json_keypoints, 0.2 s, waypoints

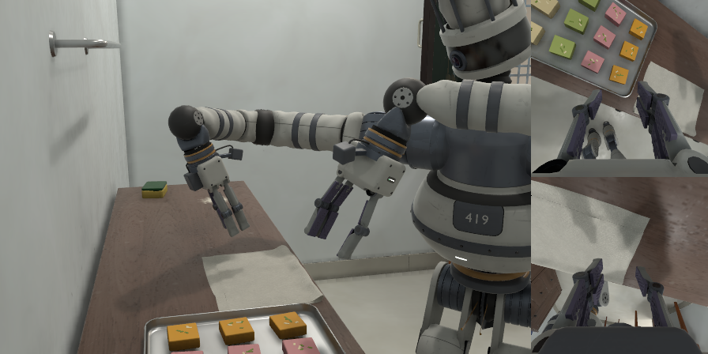R 265 -455 883, -26 27 -93, -49 -86 -11, 51. L 425 -134 956, 28 -36 -89, -35 -90 26, 54. Camera 1150 228 1238, -81 -54 -23, -55 83 -1
{"right": {"points": [295.6, -486.7, 994.8, 282.3, -424.0, 887.3, 247.3, -485.4, 879.3]}, "left": {"points": [391.2, -90.8, 1062.9, 412.0, -167.9, 965.9, 438.4, -100.9, 946.9]}}

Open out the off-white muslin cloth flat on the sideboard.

{"right": {"points": [295.8, -486.7, 994.3, 282.3, -424.1, 886.9, 247.3, -485.4, 879.0]}, "left": {"points": [391.2, -108.1, 1044.8, 407.8, -191.0, 951.8, 444.6, -129.0, 933.0]}}
